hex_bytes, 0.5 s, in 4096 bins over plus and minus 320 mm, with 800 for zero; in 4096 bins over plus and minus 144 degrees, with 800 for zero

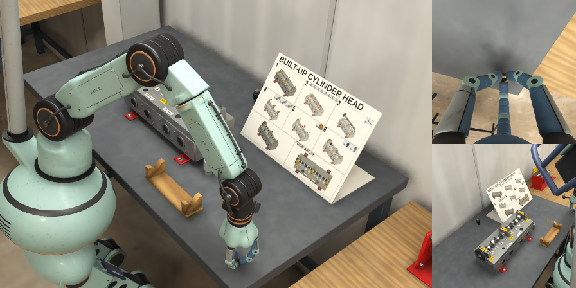R 67 1137 950, 1 100 0, 50 0 -87, 8, tips 0 -12 146, 11 6 147, -11 6 147. Base. Camera 1988, 1 62 78, 100 -1 0

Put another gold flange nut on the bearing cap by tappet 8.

90F5C46D38007FF5ABFFF800800800800800800800800800800800800
